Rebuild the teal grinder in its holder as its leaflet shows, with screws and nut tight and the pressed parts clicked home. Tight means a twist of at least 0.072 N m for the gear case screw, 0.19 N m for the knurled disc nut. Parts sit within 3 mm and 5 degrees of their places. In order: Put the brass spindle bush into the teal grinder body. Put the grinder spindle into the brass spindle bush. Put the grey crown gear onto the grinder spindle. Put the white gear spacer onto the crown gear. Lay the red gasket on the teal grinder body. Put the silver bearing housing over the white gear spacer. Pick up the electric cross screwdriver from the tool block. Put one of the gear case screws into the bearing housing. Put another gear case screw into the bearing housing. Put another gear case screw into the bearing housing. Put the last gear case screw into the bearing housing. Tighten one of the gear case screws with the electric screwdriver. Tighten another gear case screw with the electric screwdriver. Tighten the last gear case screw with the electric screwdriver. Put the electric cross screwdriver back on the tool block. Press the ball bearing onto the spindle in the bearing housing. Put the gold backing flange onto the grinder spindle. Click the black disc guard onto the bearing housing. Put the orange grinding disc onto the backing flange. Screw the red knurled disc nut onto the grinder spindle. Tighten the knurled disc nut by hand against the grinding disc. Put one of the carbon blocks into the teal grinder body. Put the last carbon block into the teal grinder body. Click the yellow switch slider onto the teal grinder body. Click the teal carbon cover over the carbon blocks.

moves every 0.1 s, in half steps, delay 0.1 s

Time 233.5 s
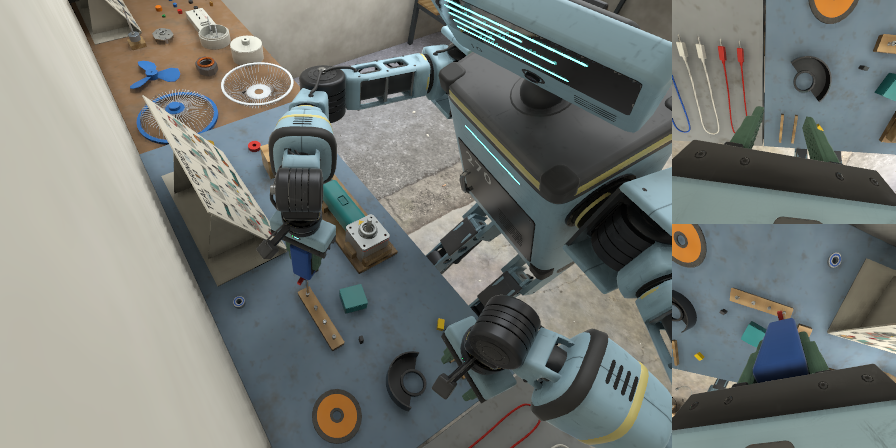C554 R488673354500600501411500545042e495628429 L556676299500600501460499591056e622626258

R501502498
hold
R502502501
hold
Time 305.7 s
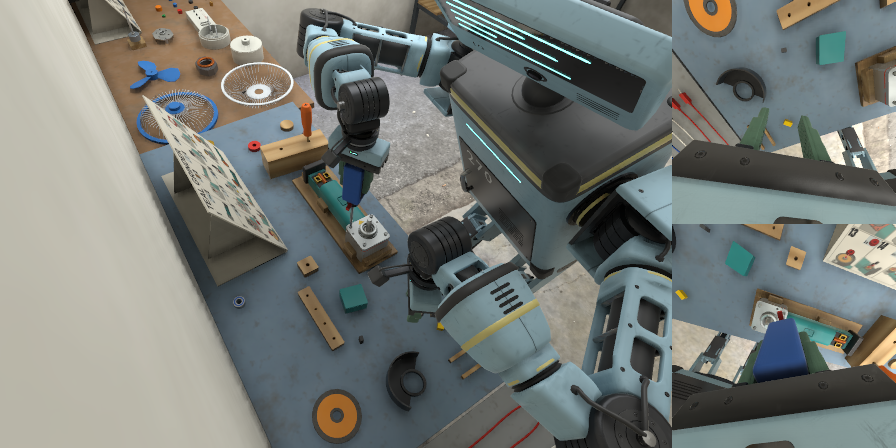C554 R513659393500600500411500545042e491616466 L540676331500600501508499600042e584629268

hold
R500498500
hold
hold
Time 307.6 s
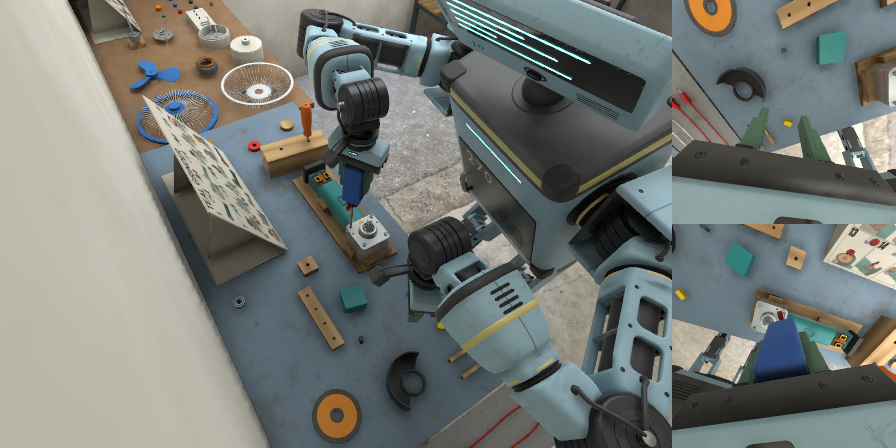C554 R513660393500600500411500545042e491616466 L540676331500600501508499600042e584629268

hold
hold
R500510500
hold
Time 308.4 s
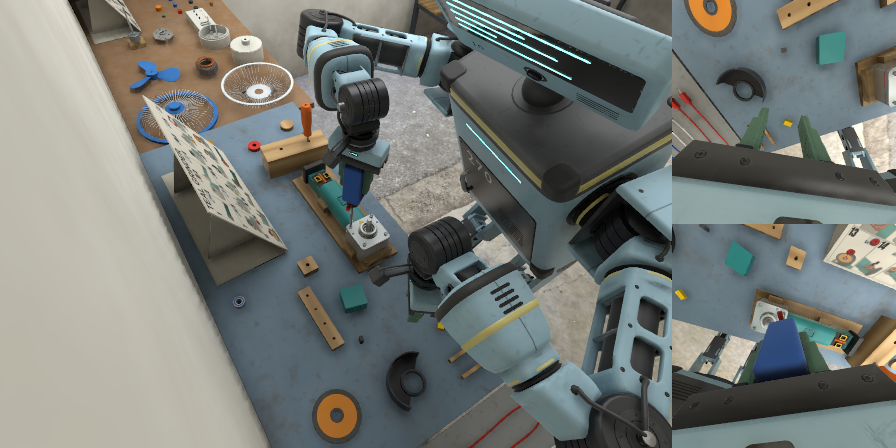C554 R513660393500600500411500545042e491616466 L540676331500600501508499600042e584629268

hold
hold
R500510500
hold
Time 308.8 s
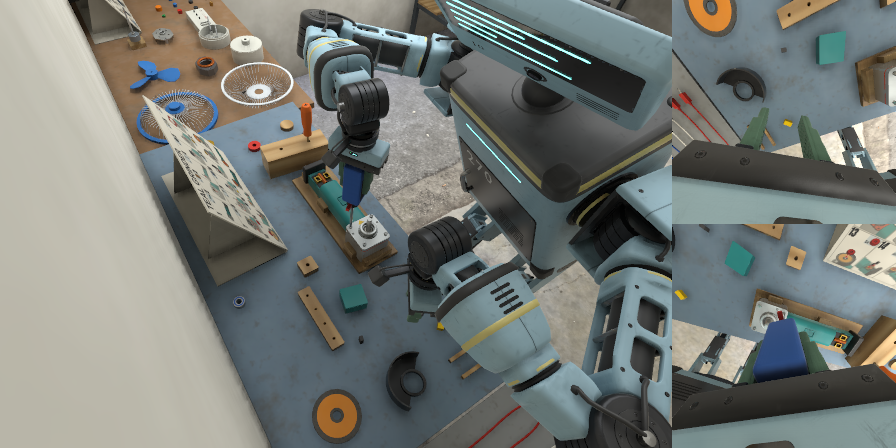C554 R513660393500600500411500545042e491616466 L540676331500600501508499600042e584629268

hold
R500508500
hold
hold
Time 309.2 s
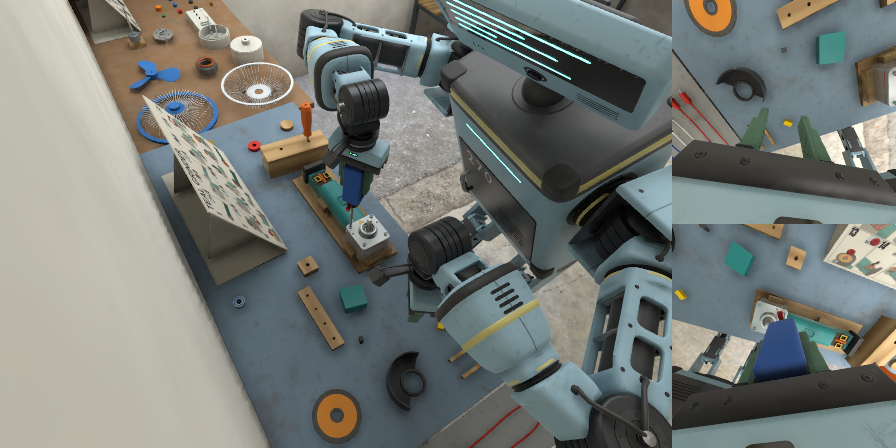C554 R513660393500600500411500545042e491616466 L540676331500600501508499600042e584629268

R500508500
hold
R500510500
R500508500
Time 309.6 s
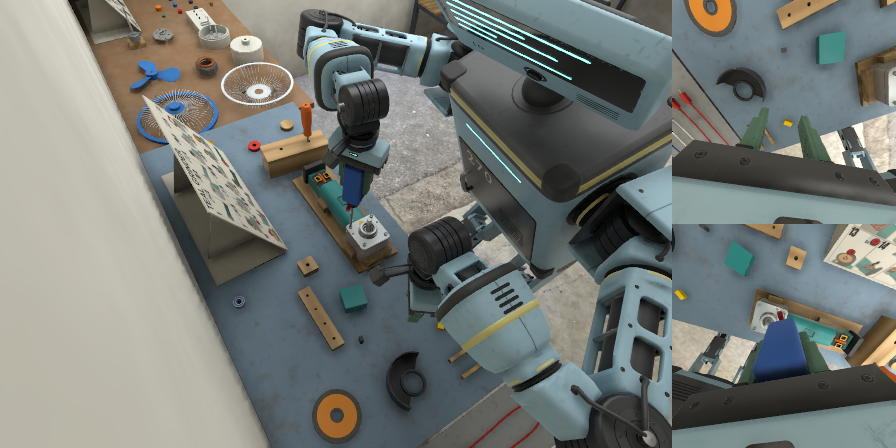C554 R513660393500600500411500545042e491617466 L540676331500600501508499600042e584629268

hold
hold
hold
hold
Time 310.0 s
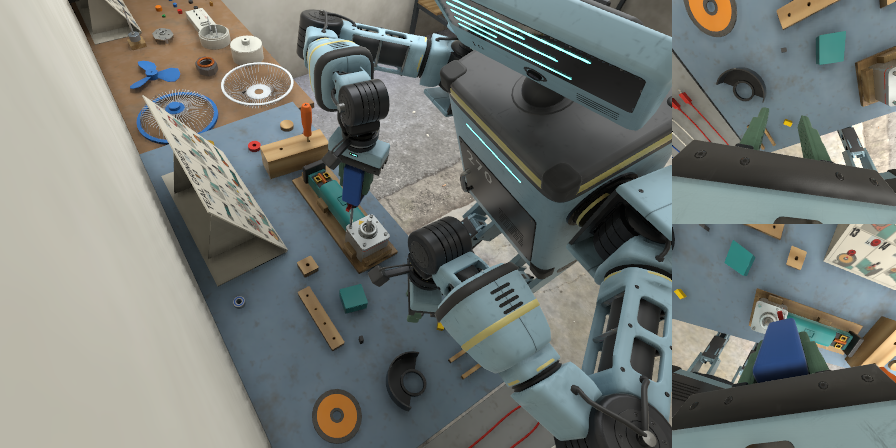C554 R513660393500600500410500544042e491617466 L540676331500600501508499600042e584629268

R500510500
hold
R497508501
hold
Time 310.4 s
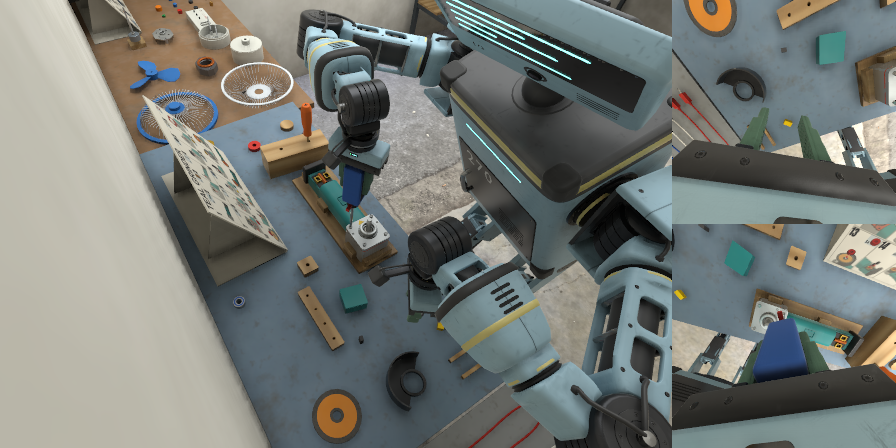C554 R513660393499600500410500544042e491617466 L540676331500600501508499600042e584629268

R500506500
hold
hold
R500508500
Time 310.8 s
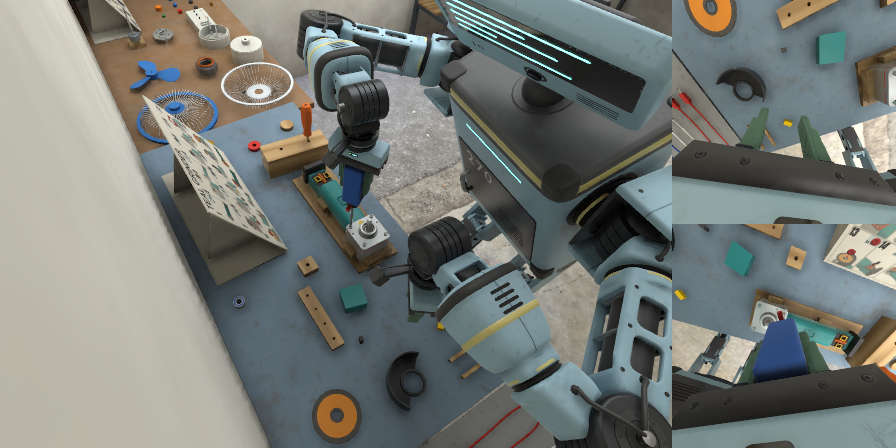C554 R513660393500600500411500545042e491617466 L540676331500600501508499600042e584629268

hold
R500506500
hold
hold
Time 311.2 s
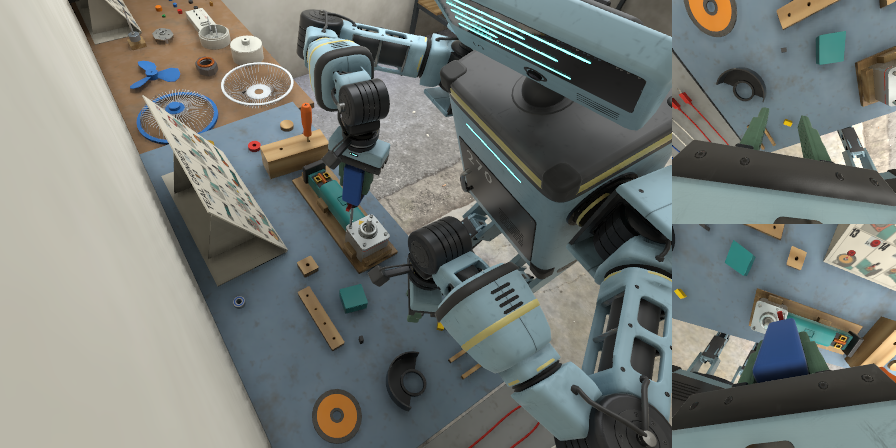C554 R513660393499600500410500544042e491617466 L540676331500600501508499600042e584629268

hold
hold
hold
hold
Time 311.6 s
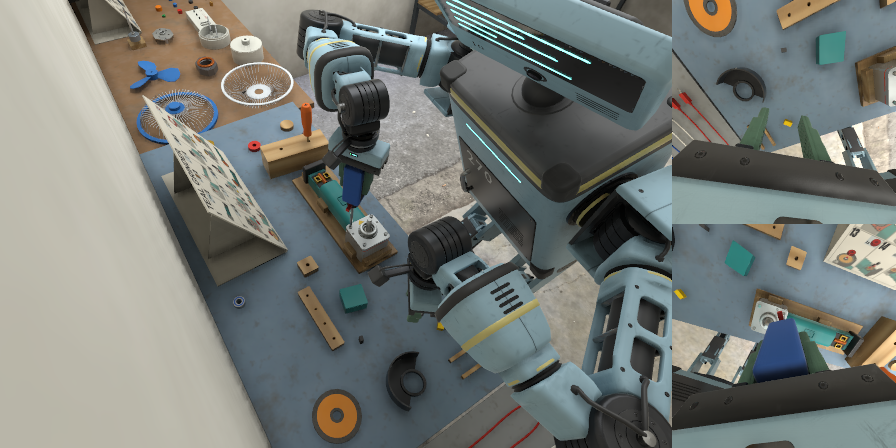C554 R513660393499600500410500544042e491617466 L540676331500600501508499600042e584629268

R502510501500502500460
R502508501
hold
hold
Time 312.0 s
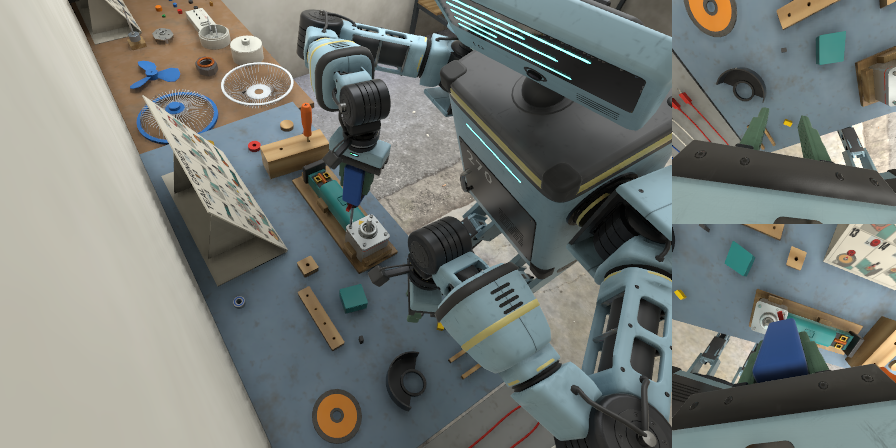C554 R513661393499600500410499544041e491617467 L540676331500600501508499600042e584629268

hold
R499508502501502498500
hold
R500504500
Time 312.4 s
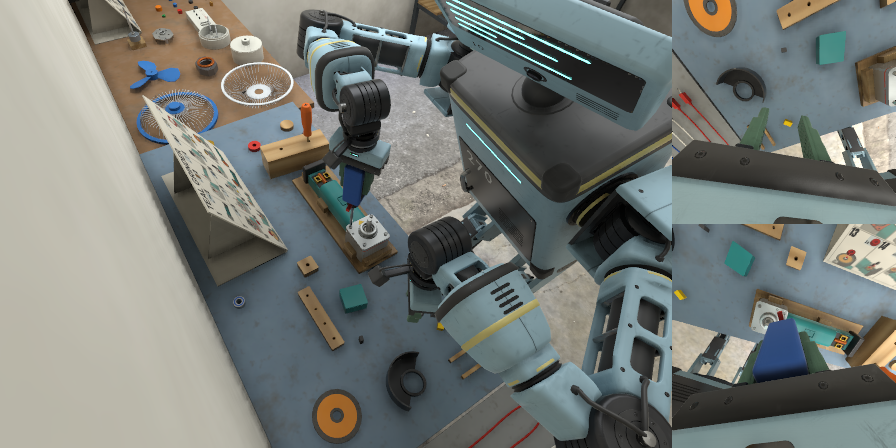C554 R513661393499600500410499545042e491617467 L540676331500600501508499600042e584629268

hold
R502508501
R499508502501500498500
hold
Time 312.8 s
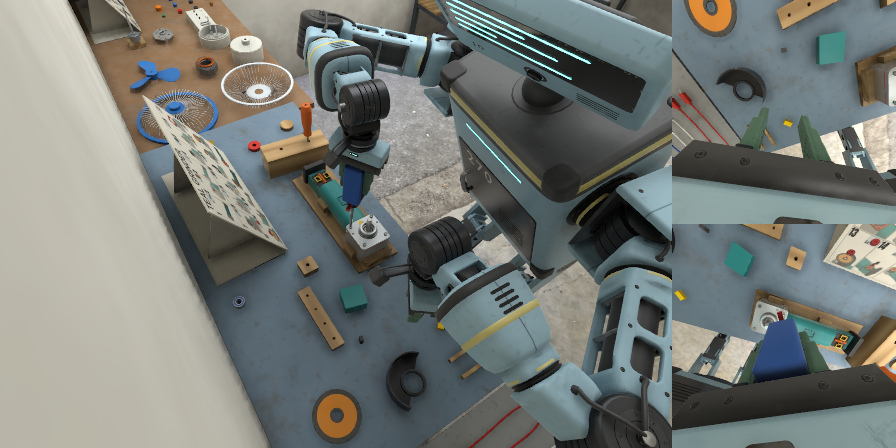C554 R513661393499600500411499545042e491617466 L540676331500600501508499600042e584629268

hold
R502504501
R502508501
hold
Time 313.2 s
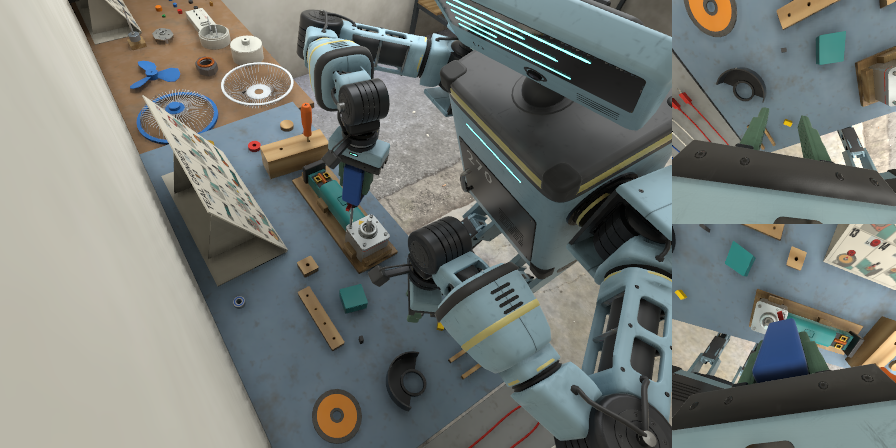C554 R513660393499600500410500545042e491617467 L540676331500600501508499600042e584629268

hold
hold
hold
hold
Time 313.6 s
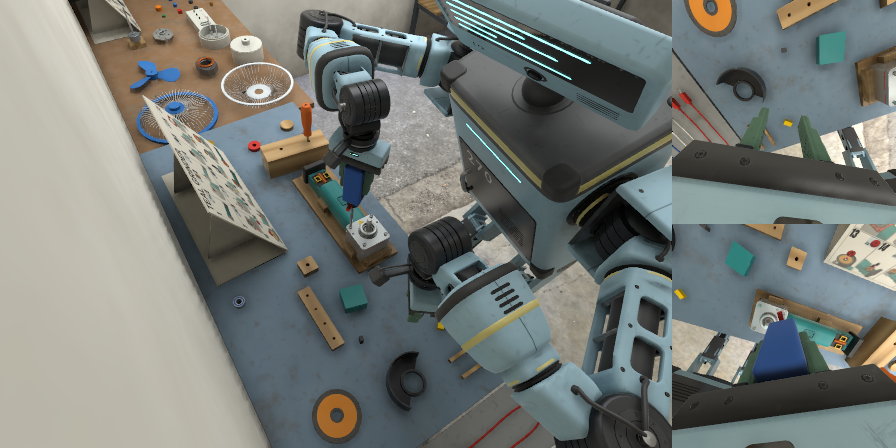C554 R513660393499600500410499544042e491617467 L540676331500600501508499600042e584629268

R497506501502500497500
R499506502
hold
hold
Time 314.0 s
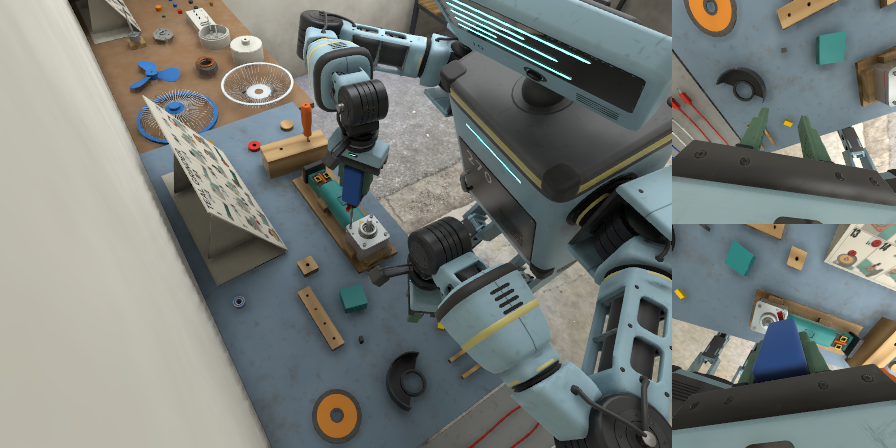C554 R512660393500600500410500544042e491617467 L540676331500600501508499600042e584629268

hold
R499506502
hold
hold
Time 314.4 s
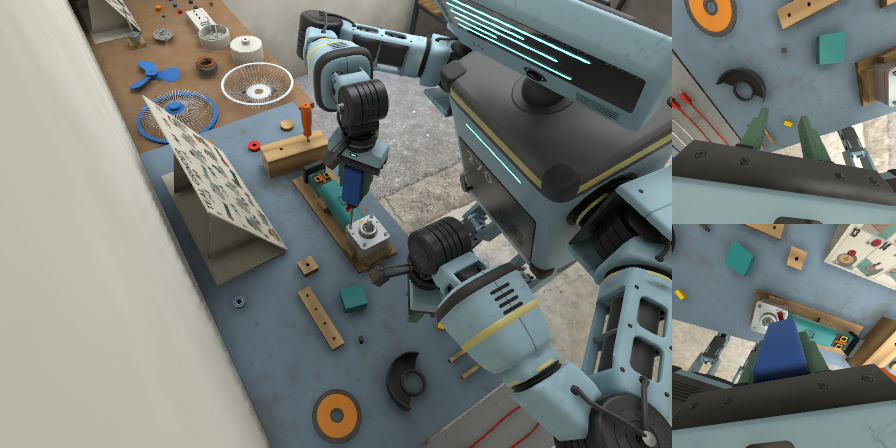C554 R512661393500600500410500544042e491617467 L540676331500600501508499600042e584629268

hold
hold
hold
hold
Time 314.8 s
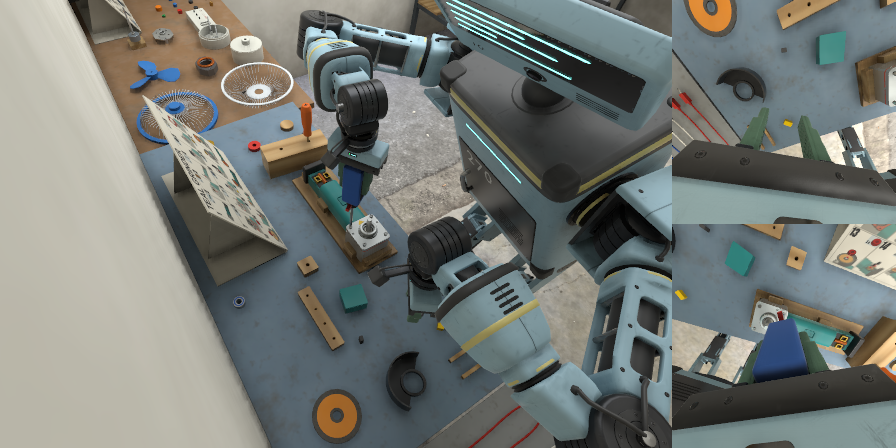C554 R512661393500600500410500544042e491617467 L540676331500600501508499600042e584629268

hold
hold
hold
hold
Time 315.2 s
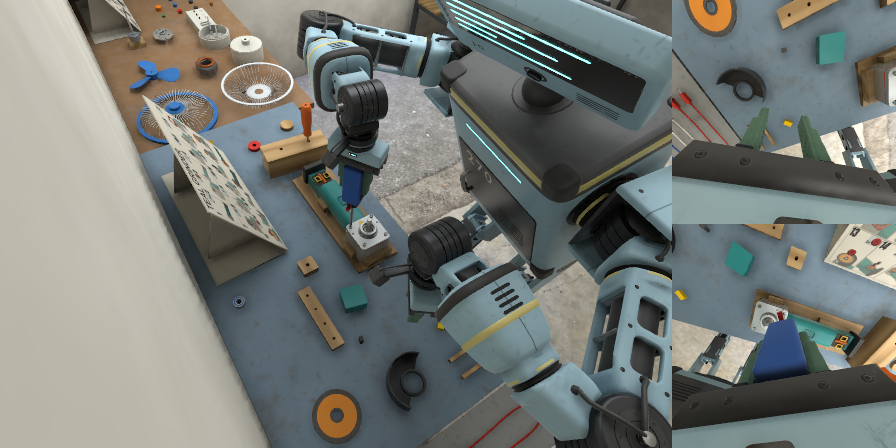C554 R512661393500600500410500545042e491617467 L540676331500600501508499600042e584629268

hold
hold
hold
R499504502
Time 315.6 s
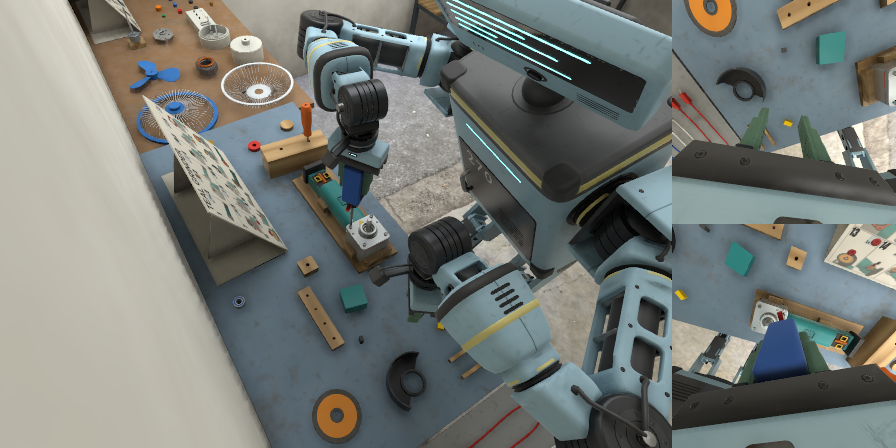C554 R512661393500600500410500545042e491617467 L540676331500600501508499600042e584629268

hold
hold
hold
hold
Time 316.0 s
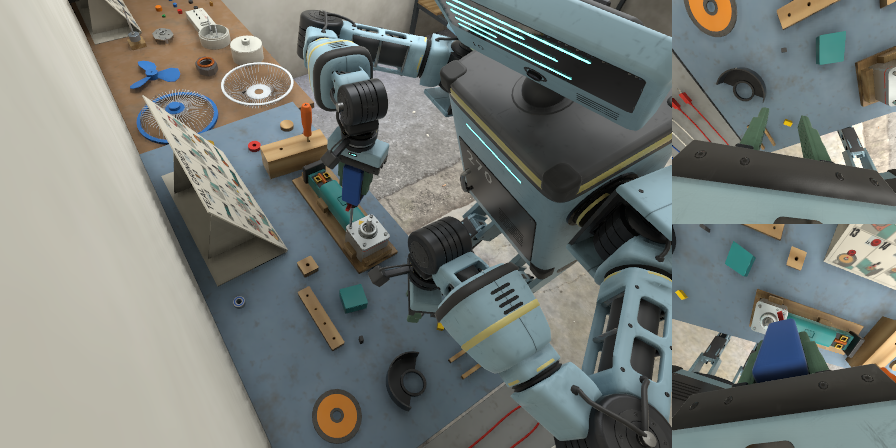C554 R512660393500600499410500545042e491617467 L540676331500600501508499600042e584629268

R500504500503500499500
R501506503
R499506502
hold
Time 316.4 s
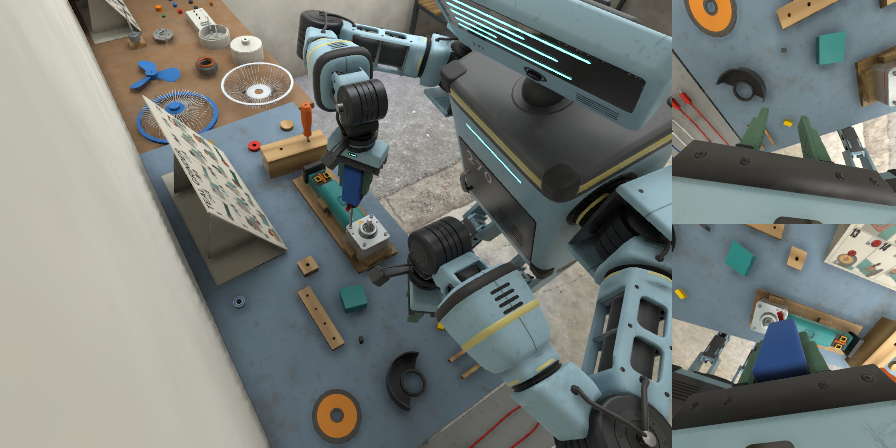C554 R512660393500600500410500544042e491617467 L540676331500600501508499600042e584629268

hold
R501504503
hold
R500506500
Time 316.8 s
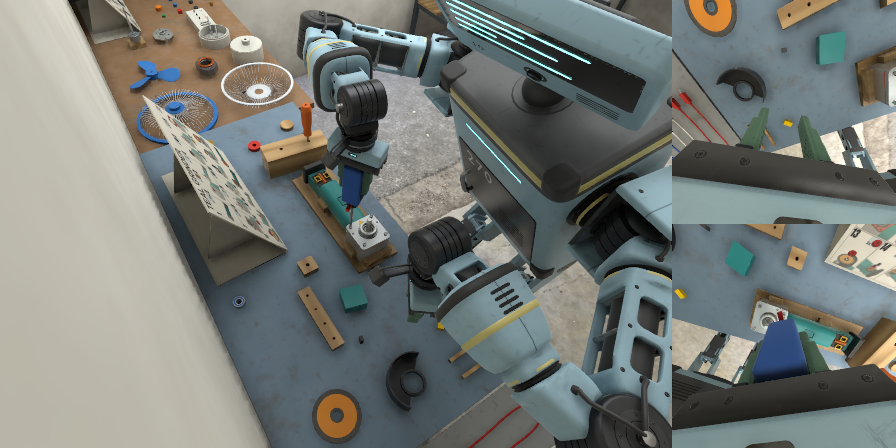C554 R512660393500600500410500544042e491617467 L540676331500600501508499600042e584629268

hold
R499506502
hold
R500498500500502500500
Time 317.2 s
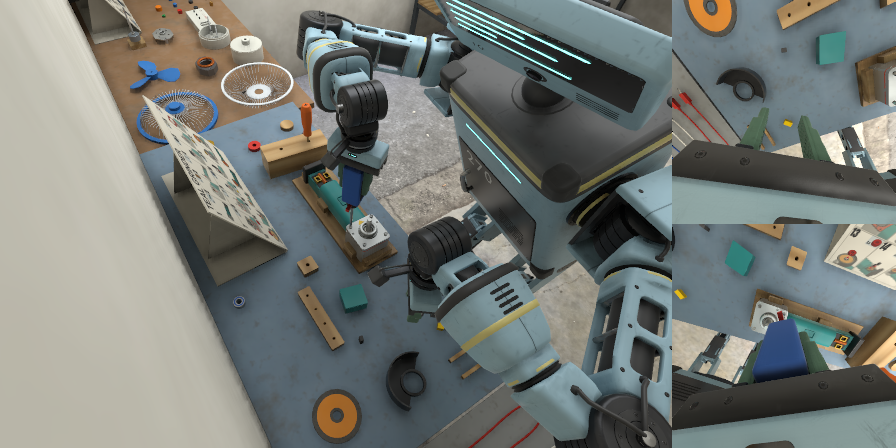C554 R512661393500600500410500544042e491617466 L540676331500600501508499600042e584629268

hold
hold
hold
hold
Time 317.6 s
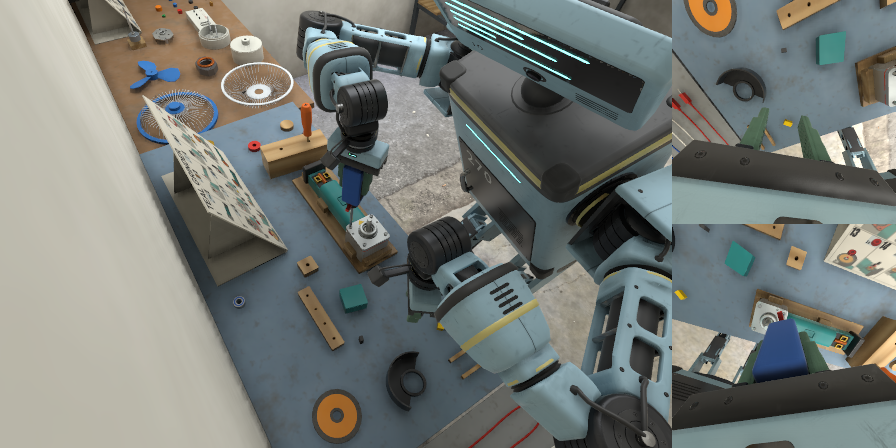C554 R512661393500600500410500544042e491617466 L540676331500600501508499600042e584629268

hold
hold
R500496500
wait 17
R500500500
R500502500
R500504500
R500508500
hold
hold
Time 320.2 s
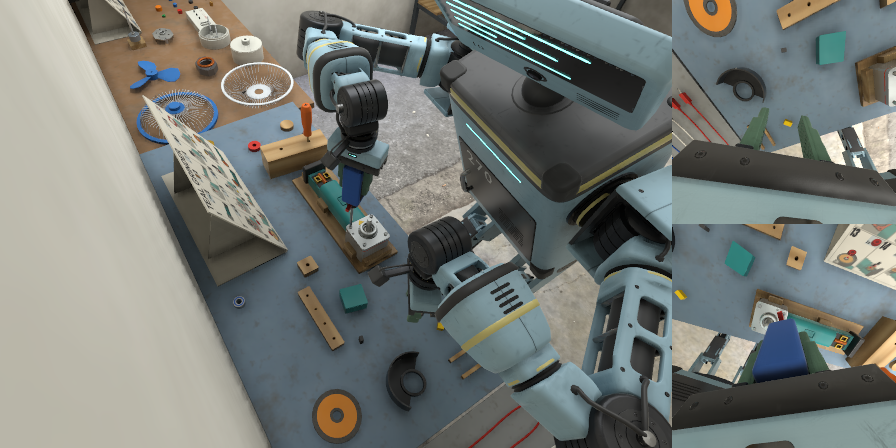C554 R512661393500600500410500544042e491617466 L540676331500600501508499600042e584629268

hold
hold
hold
hold
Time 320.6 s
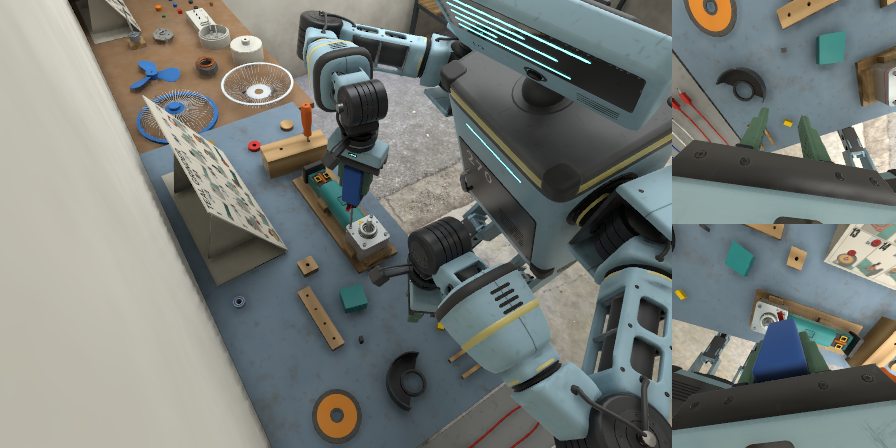C554 R512660393500600500410500544042e491617466 L540676331500600501508499600042e584629268

hold
hold
hold
hold
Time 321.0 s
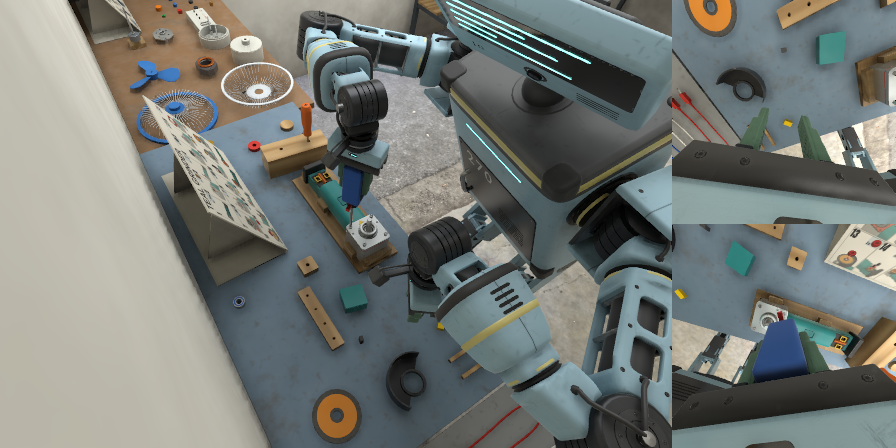C554 R512661393500600500410500544042e491617466 L540676331500600501508499600042e584629268

hold
hold
hold
hold
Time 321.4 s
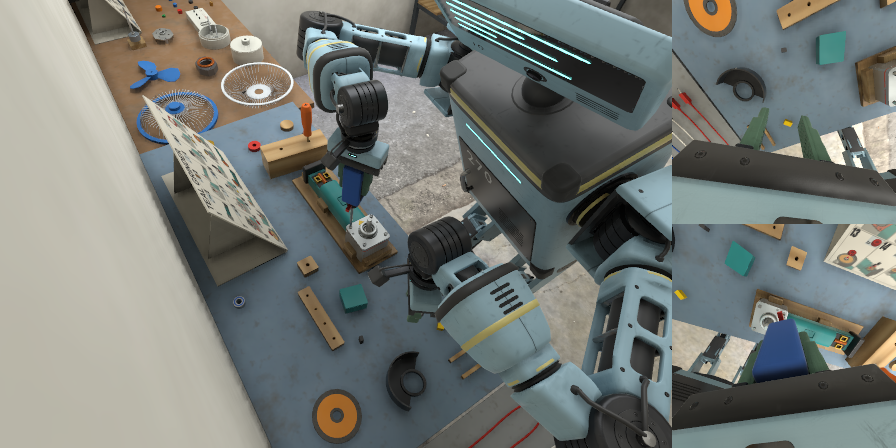C554 R512661393500600500410500544042e491617466 L540676331500600501508499600042e584629268

hold
hold
hold
hold
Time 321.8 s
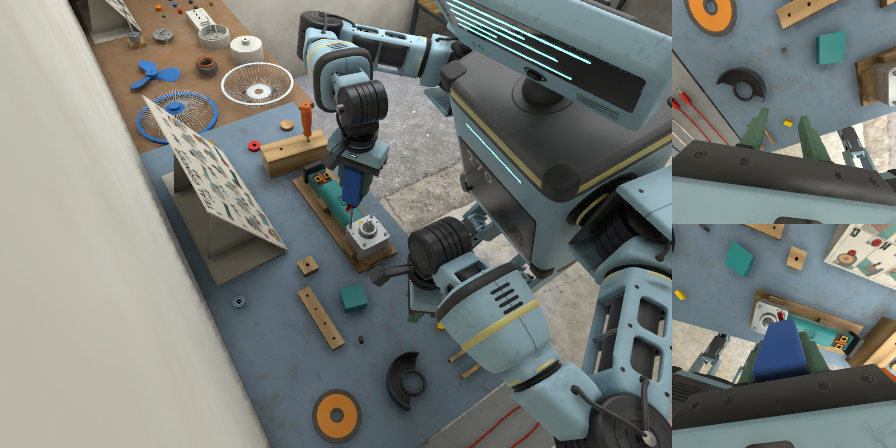C554 R512661393500600500410500544042e491617466 L540676331500600501508499600042e584629268

hold
hold
hold
hold
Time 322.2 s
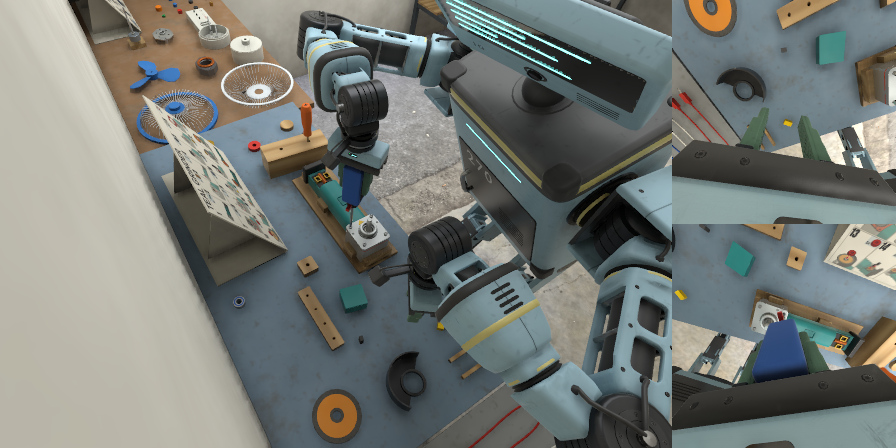C554 R512661393500600500410500544042e491617466 L540676331500600501508499600042e584629268

hold
hold
hold
hold
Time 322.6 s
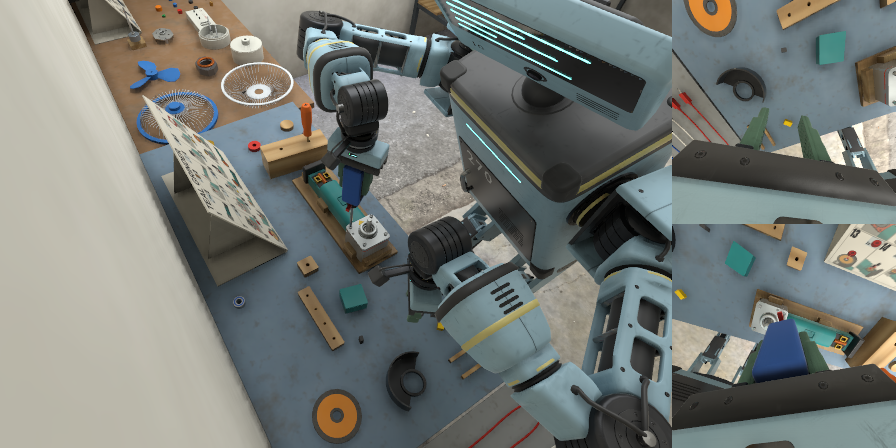C554 R512661393500600500410500544042e491617466 L540676331500600501508499600042e584629268

hold
hold
hold
hold
